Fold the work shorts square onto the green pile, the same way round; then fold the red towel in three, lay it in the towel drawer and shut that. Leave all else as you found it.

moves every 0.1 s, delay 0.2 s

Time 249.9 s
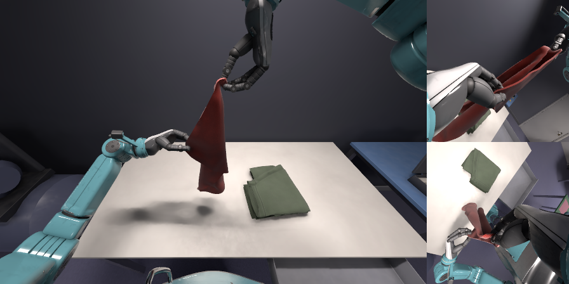C542 R507530333428568490568567471000t513540624i521553625m504555626e570506296 L481578329588500453453500412001t516461623i521445624m504444624e406602265 E500542

hold
hold
hold
hold
hold
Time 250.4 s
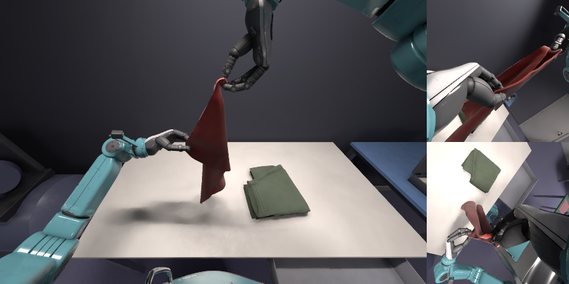C542 R507530333428568490568567471000t513540624i521553625m504555626e570506296 L481578329588500453453500412001t516461623i521445624m504444624e406602265 E500542

hold
hold
hold
hold
hold
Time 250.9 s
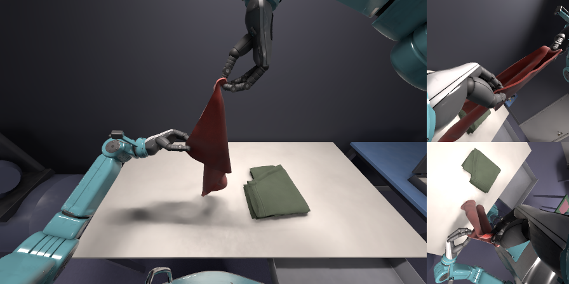C542 R507530333428568490568567471000t513540624i521553625m504555626e570506296 L481578329588500453453500412001t516461623i521445624m504444624e406602265 E500542

hold
hold
hold
hold
hold
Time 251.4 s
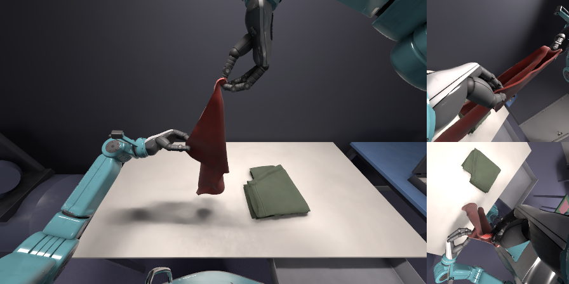C542 R507530333428568490568567471000t513540624i521553625m504555626e570506296 L481578329588500453453500412001t516461623i521445624m504444624e406602265 E500542

hold
hold
hold
hold
hold
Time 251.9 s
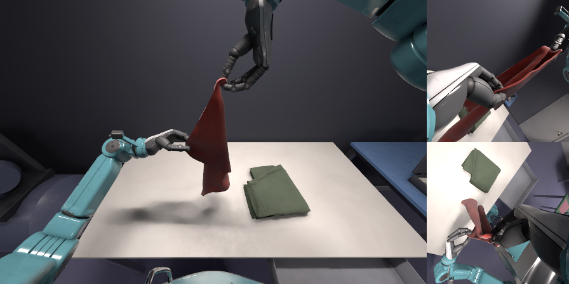C542 R507530333428568490568567471000t513540624i521553625m504555626e570506296 L481578329588500453453500412001t516461623i521445624m504444624e406602265 E500542

hold
hold
hold
hold
hold
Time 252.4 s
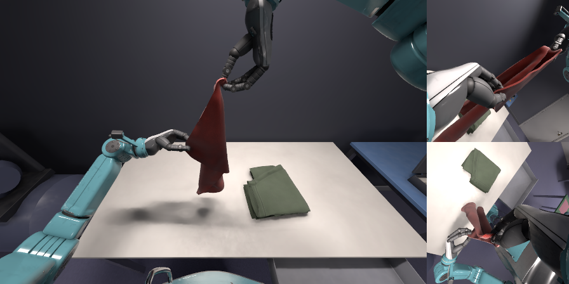C542 R507530333428568490568567471000t513540624i521553625m504555626e570506296 L481578329588500453453500412001t516461623i521445624m504444624e406602265 E500542

hold
hold
hold
hold
hold
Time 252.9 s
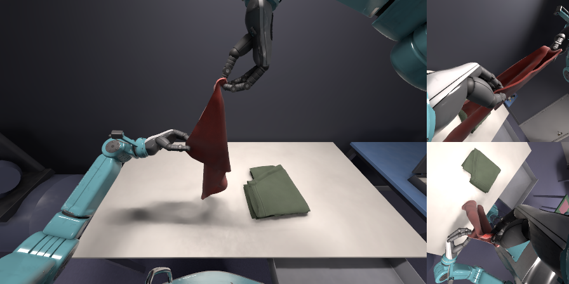C542 R507530333428568490568567471000t513540624i521553625m504555626e570506296 L481578329588500453453500412001t516461623i521445624m504444624e406602265 E500542

hold
hold
hold
hold
hold
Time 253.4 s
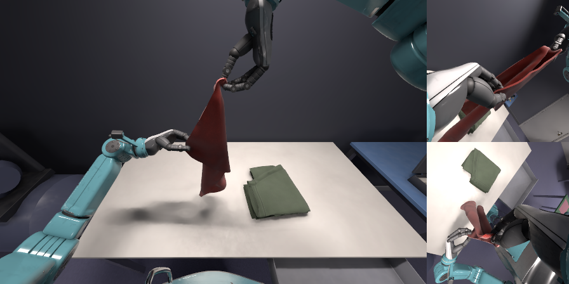C542 R507530333428568490568567471000t513540624i521553625m504555626e570506296 L481578329588500453453500412001t516461623i521445624m504444624e406602265 E500542

hold
hold
hold
hold
hold
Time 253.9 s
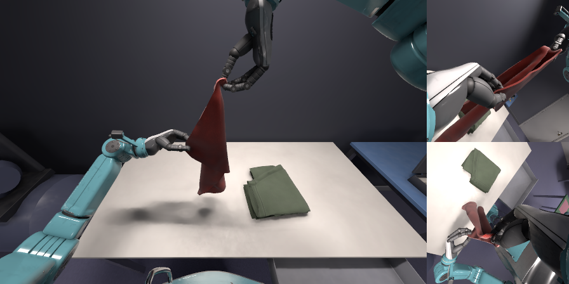C542 R507530333428568490568567471000t513540624i521553625m504555626e570506296 L481578329588500453453500412001t516461623i521445624m504444624e406602265 E500542

hold
hold
hold
hold
hold
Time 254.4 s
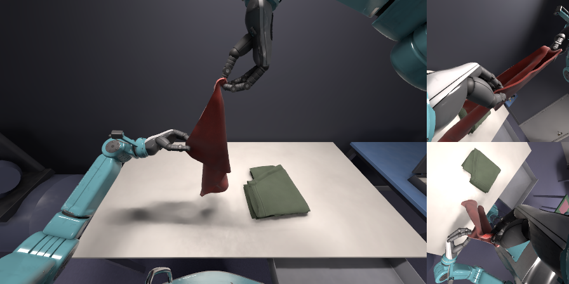C542 R507530333428568490568567471000t513540624i521553625m504555626e570506296 L481578329588500453453500412001t516461623i521445624m504444624e406602265 E500542

hold
hold
hold
hold
hold
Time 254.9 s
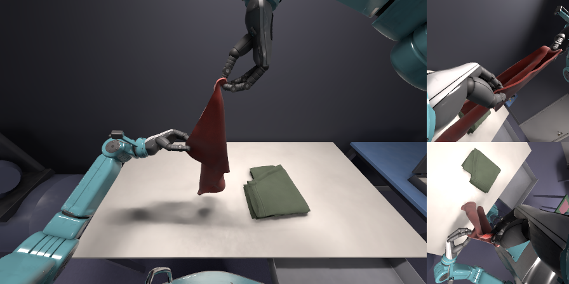C542 R507530333428568490568567471000t513540624i521553625m504555626e570506296 L481578329588500453453500412001t516461623i521445624m504444624e406602265 E500542

hold
hold
hold
hold
hold
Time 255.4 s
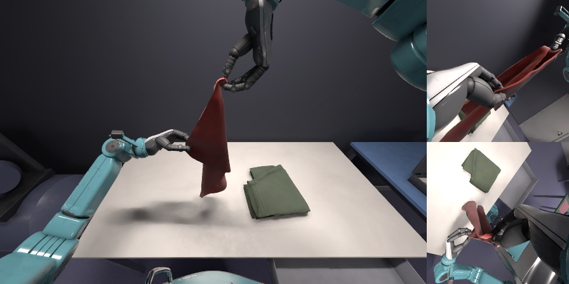C542 R507530333428568490568567471000t513540624i521553625m504555626e570506296 L481578329588500453453500412001t516461623i521445624m504444624e406602265 E500542

hold
hold
hold
hold
hold
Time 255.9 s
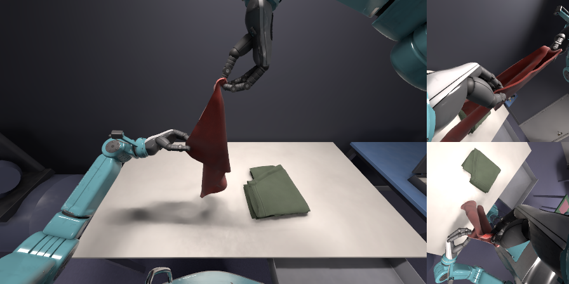C542 R507530333428568490568567471000t513540624i521553625m504555626e570506296 L481578329588500453453500412001t516461623i521445624m504444624e406602265 E500542

hold
R500501501500501500500 L498499502501499502500
R501501503500502501500 L496497504503497504500
R502502506499504502500 L494495506505496506500
R503502508499505502500 L493494507506495508500
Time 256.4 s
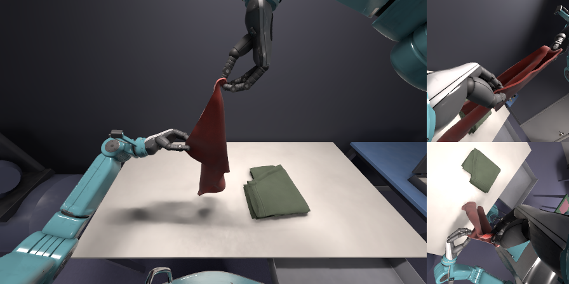C542 R507531333427568491567568470000t513540624i521553625m504555626e570506296 L480578330589503455455500411001t516461623i521445624m504444624e405601265 E500542

R503502508499505502500 L493493508507493509500
R503503509500506503500 L492492509508493510500
R503503509500506503500 L491492509509493510500
R503503509500506503500 L491492509509493510500
R502504509499506503500 L492491509508492510500
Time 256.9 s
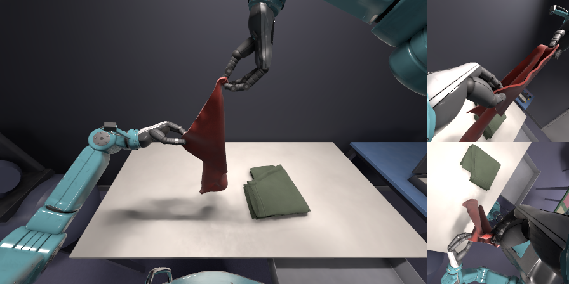C542 R509532338424565497561570463000t513540624i521553625m504555626e572508297 L476575335591523466464506407001t516461623i522445624m504444624e399596267 E500542

R502504509499506503500 L492491509508492510500
R503504509499506503500 L492491509508493510500
R503504509500506503500 L492491509508493510500t501485495
R503504509500506503500 L492491509508493510500
R503504509499506503500 L492491509508493510500i499511496
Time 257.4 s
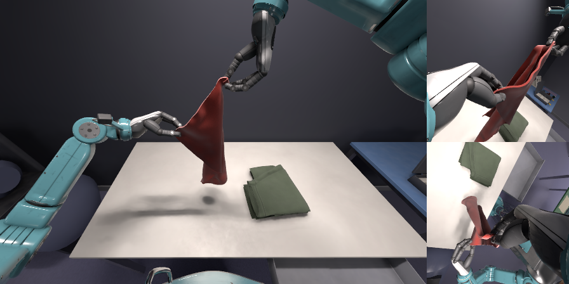C542 R510534343421561505553572455000t513540624i521553625m504555625e574510298 L472571341589543483475514404001t516460623i522444624m504443624e394590269 E500542

R503505508499506503500 L492491509508493510500
R503505508499507503500e506500499 L492491509508492510500t501485494i499512496m500506498
R503505509500506503500e505501500 L493490508508492510500
R502505509500506503500 L494490508508493511500
R501506509499506503500 L494490509508493511500t501484494i498513495m501506497
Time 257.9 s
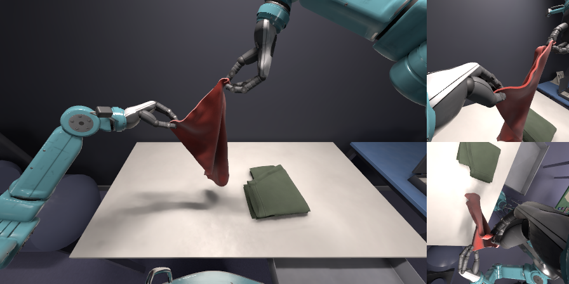C542 R511536348418556513543574449000t512540624i521553625m504555625e576511298 L467567346581559502485524404001t516460623i522444625m504444625e390584271 E500542

R501506509499506503500 L494490509508493510500
R501506509500506503500 L494491509508493510500
R501505508500506502500 L494490509509493510500
R501506508499506502500 L494490509509493510500
R500506509499507503500 L495490508508493510500
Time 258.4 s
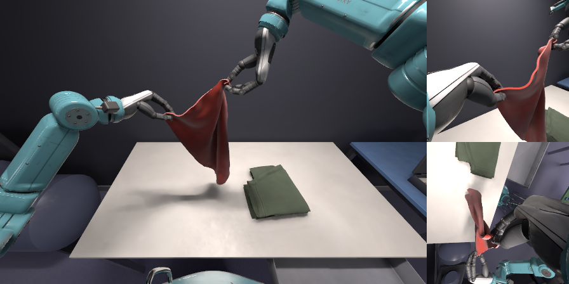C542 R512539353418553521534576444000t512540624i521553625m504555625e578514299 L464562351567571521491536407001t516460623i520444625m504444625e389580274 E500542

R500507509499507503500 L496490509508493510500
R500506508500506503500 L496489509508492510500
R500506508500506503500 L497490509508492510500
R500506508500506503500 L497491509508493510500
R500506509499506503500 L497491509508493510500
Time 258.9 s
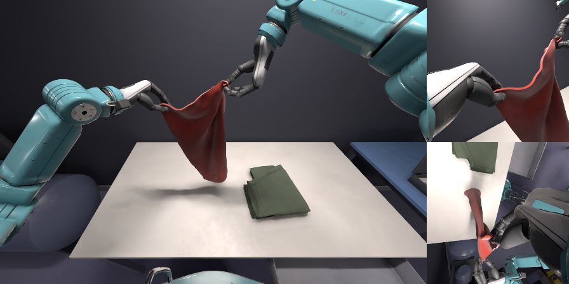C542 R512542358418549530524576440000t512540624i521553625m504555625e579517299 L461557357549577540495548413001t516460623i520444625m504444625e391577279 E500542

R500506509499506503500 L497491509508493511500
R498506509499506503500 L497491509508493511500
R498506509500506503500 L497491509509493510500
R498506508500506503500 L498492509509493510500
R498506508499506503500 L499492509508493510500
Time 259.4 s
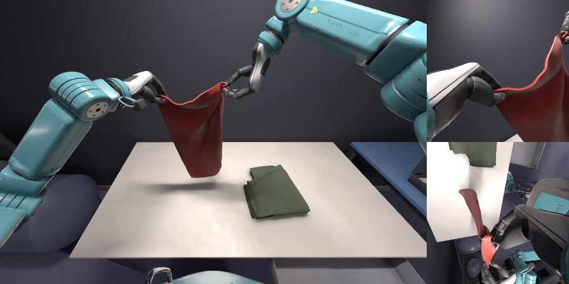C542 R511545363419545538513577437000t512540624i521553625m504555625e580520300 L458553362529578556496560420001t516460623i520444626m504444625e394574283 E500542

R498505508499506503500 L499492509507493510500
R497504508500505503500 L499493508507493509500
R497504506500504502500 L499494507506495507500
R498503504500503501500 L499496505505496505500
R499501502500502501500
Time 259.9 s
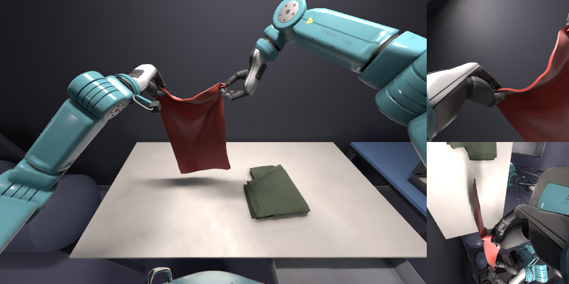C542 R510548367421542545503576436000t512540624i521552625m504555625e580522301 L457549367509572568494569428001t516459623i520444626m504444625e398573287 E500542

hold
R500500500
hold
hold
hold
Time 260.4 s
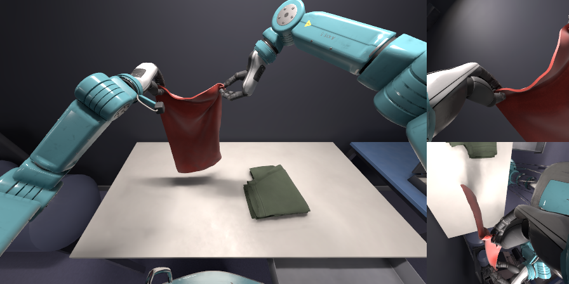C542 R510548367421541547502576436000t512540624i521552625m504555625e580522301 L457548368506571570494570429001t516459623i520444626m504444625e399573288 E500542

hold
R500500499
hold
hold
hold
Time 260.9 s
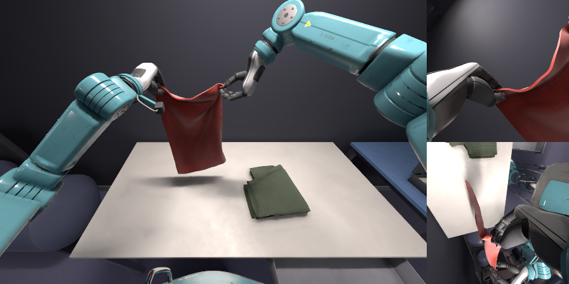C542 R510548367421541546502576436000t512540624i521552625m504555625e580522301 L457548368506571570494570429001t516459623i520444626m504444625e399573288 E500542

hold
hold
hold
hold
hold
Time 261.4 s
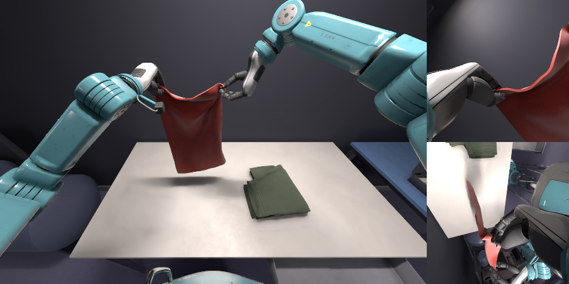C542 R510548367421541546502576436000t512540624i521552625m504555625e580522301 L457548368506571570494570429001t516459623i520444626m504444625e399573288 E500542

hold
hold
hold
hold
hold
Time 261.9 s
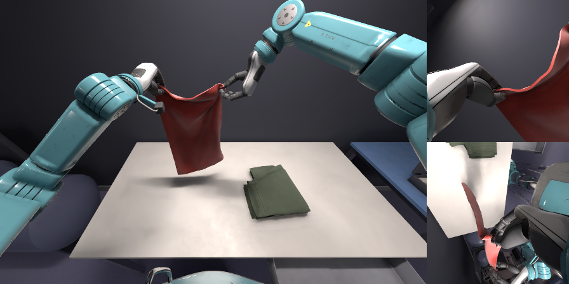C542 R510548367421541546502576436000t512540624i521552625m504555625e580522301 L457548368506571570494570429001t516459623i520444626m504444625e399573288 E500542

hold
hold
hold
hold
hold
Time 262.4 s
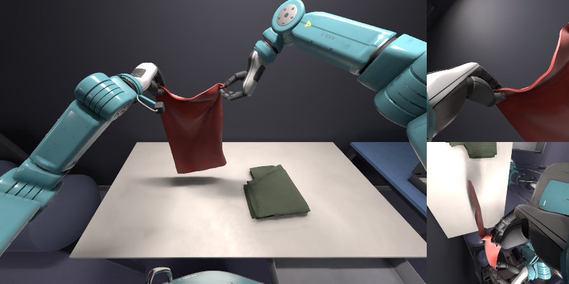C542 R510548367421541546502576436000t512540624i521552625m504555625e580522301 L457548368506571570494570429001t516459623i520444626m504444625e399573288 E500542

hold
hold
hold
hold
hold
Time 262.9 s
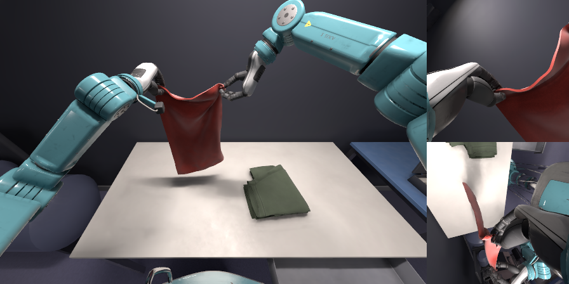C542 R510548367421541546502576436000t512540624i521552625m504555625e580522301 L457548368506571570494570429001t516459623i520444626m504444625e399573288 E500542

hold
R501500500 L501500501
R503500500500501500500 L503500501500501500500 B500500503
R507500500500502500500 L507499502 B500500506
R510499499500502500500 L510499503500502500500 B500500510
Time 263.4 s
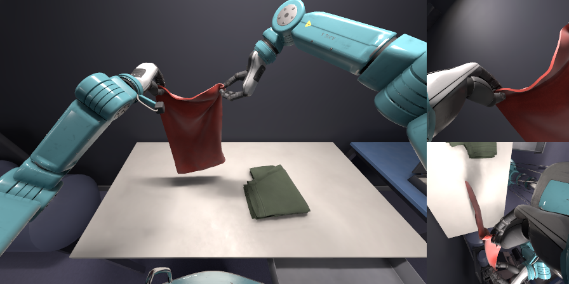C542 R510548367422541547501576436000t512540624i521552625m504555625e581522301 L457548368507571570494570429001t516459623i520444626m504444625e399573288 E500542

R514499499500503500500 L513500504500503500500 B499500513
R516500499500503500500 L516501505500503500500 B499500515
R518500498500504500500 L519500505500504500500 B499500517
R521500497500504500500 L521500506500504500500 B499500520
R523500497500504500500 L522500507500504500500 B499500521
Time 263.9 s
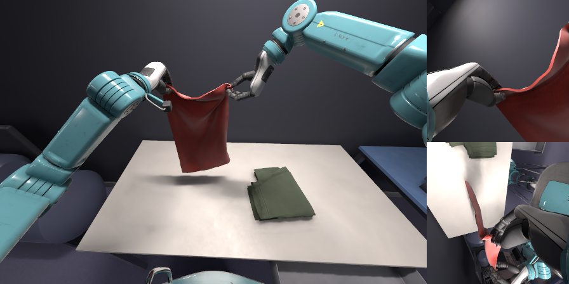C542 R517548367424541551498576436000t512540624i521552625m504555625e587522298 L465548370510571569490570429001t516459623i520444626m504444625e404573291 E500542

R523500497499504500500 L523500506500505500500 B500500522
R522500497499505500500 L523500505500505500500e511496508 B500500522
R522501496500505500500e518498490 L523500505500505500500 B499500522
R521500495500504500500e518497488 L523500504501505500500 B499500521
R520499495500504500500 L522499503501504500500 B499500519
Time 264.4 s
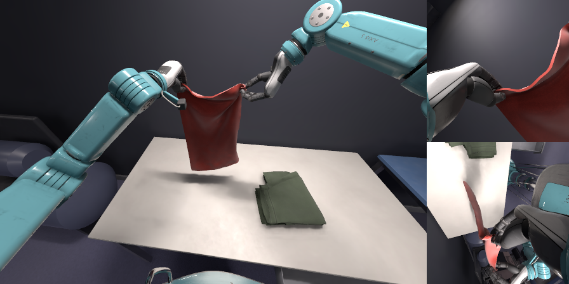C542 R529548365429541557493576435000t512540624i521552625m504555625e597522293 L477548373516572568484570430001t516459623i520444626m504444625e411572295 E500542

R518500496500504500500 L519499503500504500500 B499500517
R516500497500503500500 L516500503500503500500 B499500515
R513500497500503500500 L513500502500503500500 B500500513
R509500497 L510500501 B500500510
R506500498500501500500 L507500501500501500500 B500500506
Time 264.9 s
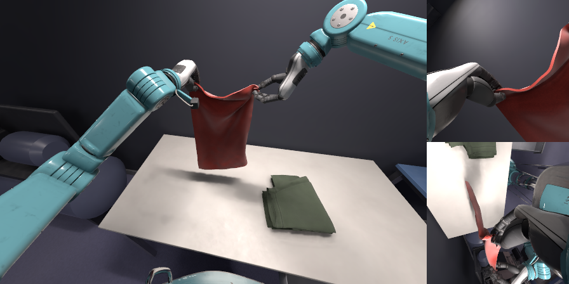C542 R538548363433541561489576436000t512540624i521552625m504555625e604522289 L486548375520571567480570432001t516459623i520444626m504444625e416571298 E500542

hold
L501500500
hold
hold
hold
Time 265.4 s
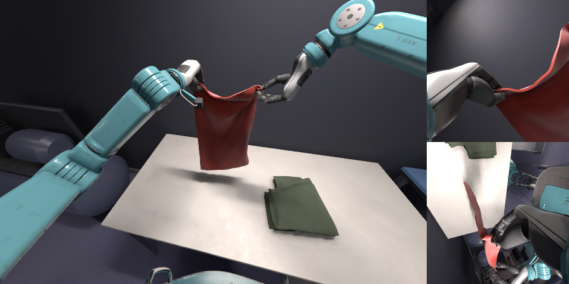C542 R540548363433541562488576436000t512540624i521552625m504555625e605522288 L488548375521571567479570432001t516459623i520444626m504444625e418571298 E500542

hold
hold
R500499500e499502500 L500499500e500501502
Re499504500 Le501502503
Re499505500 Le501503503
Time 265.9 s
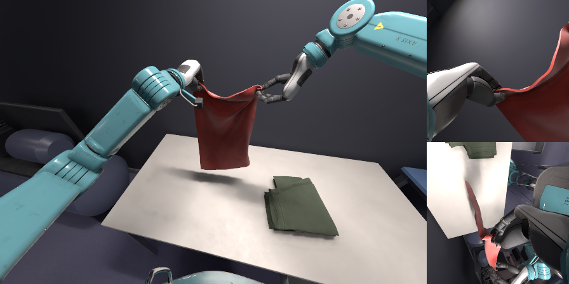C542 R540548363433541562488576436000t512540624i521552625m504555625e605522288 L488548375521571567479570432001t516459623i520444626m504444625e418571298 E500542

Re498505501 Le502504504
Re498507501 Le502505505
Re497509501 Le502506506
Re497509501 Le502506507
R500499500e496510502 Le503507507
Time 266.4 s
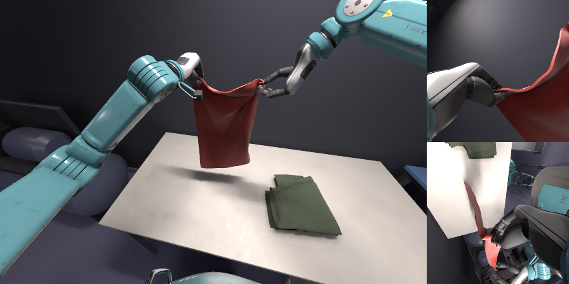C542 R540542362433541562488576436000t512540624i521552625m504555625e604520287 L488542374521571567479570432001t516459623i520444626m504444625e419567300 E500542

Re496511502 Le504507507
Re496511502 Le504507507
Re495511502 L500499500e503507507
Re495511502 Le503506508
Re494512502 Le504507508
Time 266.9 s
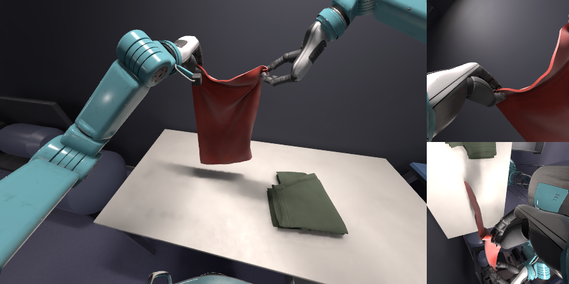C542 R540532360433541562488576436000t512540624i521552625m504555625e602515287 L488532372521571567479570432001t516459623i520444626m504444625e420561302 E500542

Re494513503 Le504507508
Re494512503 Le504507508
Re493512503 Le504507507
Re493512503 Le505507507
Re493511503 Le505507507
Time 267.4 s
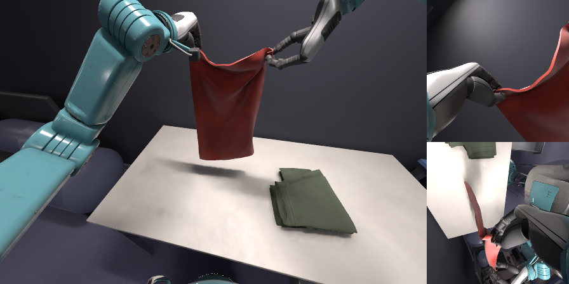C542 R540520358433541562488576436000t512540624i521552625m504555625e598510286 L488520370521571567479570432001t516459623i520444626m504444625e422553303 E500542

Re493511503 Le504506507
R500500500e492511503 Le504506506
Re492511503 Le504506506
R500500500e492510503 Le504506506
Re491510503 Le504505506
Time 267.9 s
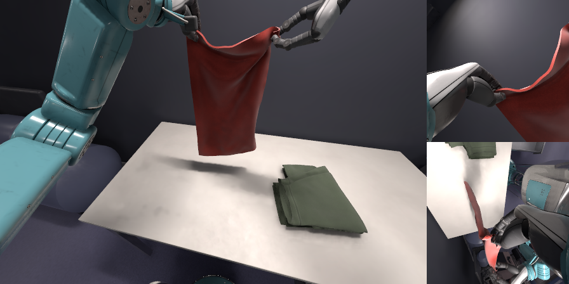C542 R540510355433541562488576436000t512540624i521552625m504555625e594505285 L488510367521571567479570432000t516459623i520444626m504444625e425546304 E500542

Re491509503 L500501500e504505505
R500501500e493508502 Le503504504
Re495505502
hold
Re498502501 Le501502501
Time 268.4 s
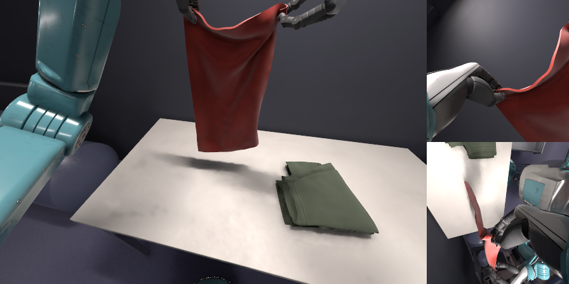C542 R540501352433541562488576436000t512540624i521552625m504555625e590501284 L488501365521571567479570432000t516459623i520444626m504444625e426539304 E500542

hold
hold
hold
hold
hold
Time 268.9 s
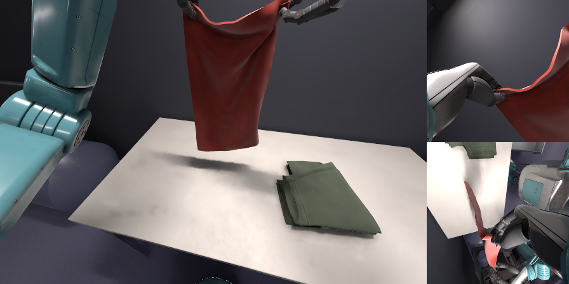C542 R540500352433541562488576436000t512540624i521552625m504555625e590500283 L488500364521571567479570432000t516459623i520444626m504444625e427539303 E500542

L500501500
R500501501 L500501501
R499501503499501502500 L499501502
R498502505497503504500 L497501505
R497503507496504506500 L495501507501501500500
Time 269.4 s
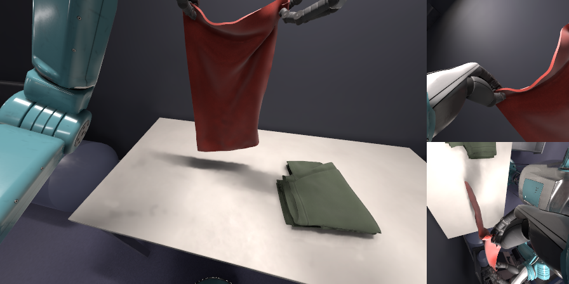C542 R540501353433541562487576436000t512540624i521552625m504555625e590501284 L488500364521571567479570432000t516459623i520444626m504444625e427539304 E500542

R497504508496504507500 L494501509
R497504509495505508500 L494502510501501499500
R497505510495505508500 L495502510501500499500
R497505511495505508500 L494502510502500499500
R497504510495506509500 L494501510502501500500
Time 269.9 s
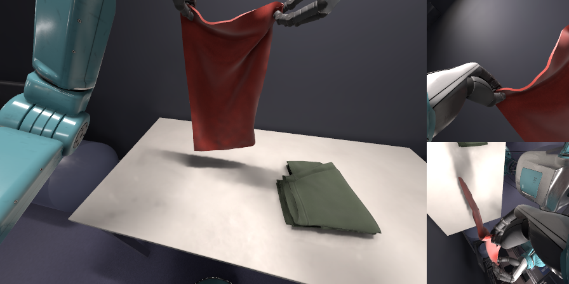C542 R538502357433538564473568432000t512540624i521552625m504555625e589503286 L485501369522570568479571433000t516459623i520444626m504444625e425540303 E500542

R496504510494506509500 L494501510
R497504510494506509500 L494501510501501499500
R497505510495505508500 L494502510
R497505510495505508500 L493502511502500499500
R496505510495505509500 L494502511502500500500
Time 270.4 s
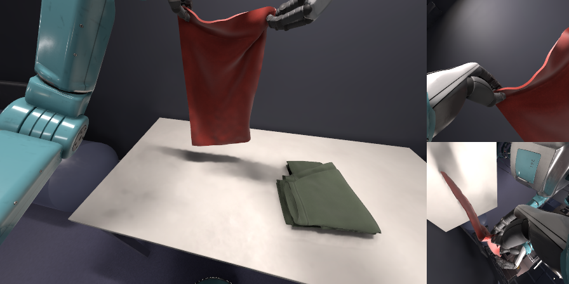C542 R536505362434534567457555429000t511540624i521552625m504555625e589507289 L482502374524568569478573435000t516459623i520444626m504444625e424542303 E500542

R496504510495506509500 L494502510502501500500
R497504510495506508500 L494501510
R497504510494505508500 L493501510
R496504510494505509500 L494501510501501499500
R496505511495505509500 L494501510502501499500
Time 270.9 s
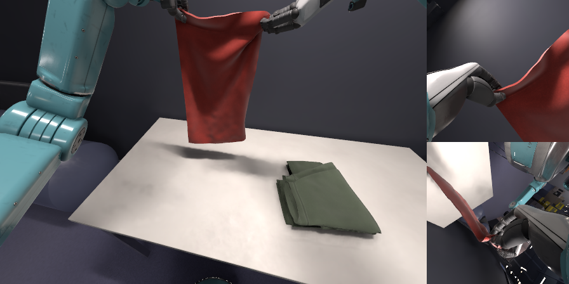C542 R534507368436531570442541429000t511540624i521552625m504555625e588511291 L479502380524567570478574437000t516459623i520444626m504444625e422543303 E500542

R496504510495506509500 L494502510
R497504510495506508500 L494501510
R497504509495505507500 L495501510501501500500
R497504508496504507500 L495501508
R497503506497503506500 L496501506501500499500
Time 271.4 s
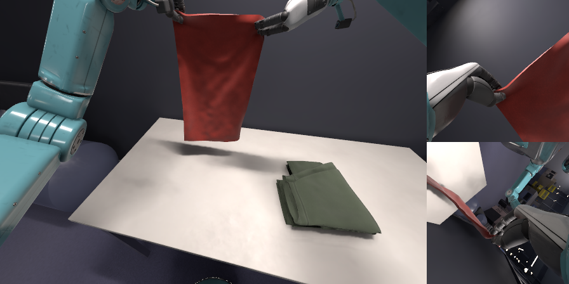C542 R533509373438529573431525432000t511540624i521552625m504556625e588515293 L476503385526565571478576439000t516459623i520444626m504444625e422544303 E500542

R499502504498502504500 L497501504501500499500
L499500502
R500500501 L499500501
hold
hold
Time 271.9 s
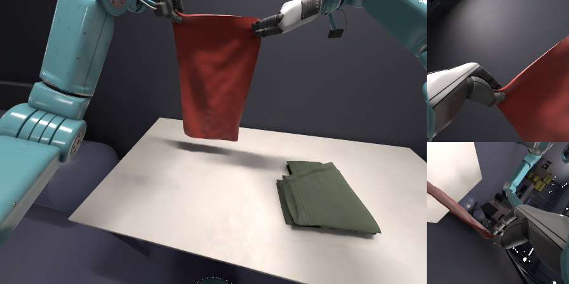C542 R532510375439528574427518434000t511540624i521552625m504556625e589517294 L475503387527564572478577440000t516459623i520444626m504444625e422544303 E500542

hold
hold
hold
hold
hold
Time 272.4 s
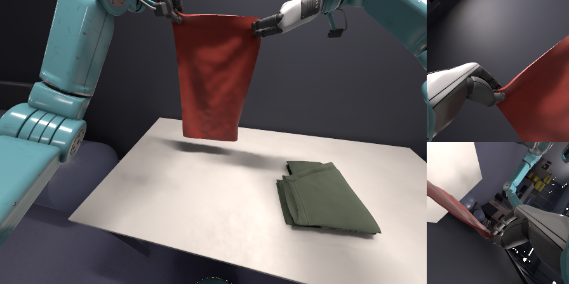C542 R532510375439528574428518434000t511540624i521552625m504556625e588517294 L475503387527564572478577440000t516459623i520444626m504444625e422544303 E500542

hold
hold
hold
hold
hold
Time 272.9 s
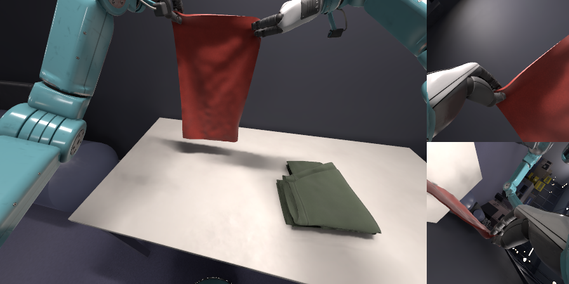C542 R532510375439528574428518434000t511540624i521552625m504556625e588517294 L475503387527564572478577440000t516459623i520444626m504444625e422544303 E500542

hold
hold
hold
hold
hold
